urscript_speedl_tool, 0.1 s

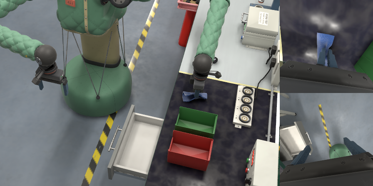R -367 1243 1117, 0 100 0, -96 0 27, 110. L 302 1382 1223, 0 100 0, -20 0 -98, 9. Camera 2172, 1 75 66, 100 -1 0

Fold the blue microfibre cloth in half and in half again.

speedl(in_tool([0.000, 0.000, 0.000, 0.00, 0.00, 0.00]), a=5) # right
rq_move(0) # right
speedl(in_tool([-0.015, 0.009, 0.025, -0.02, -0.01, 0.17]), a=5) # left
rq_move(238) # left
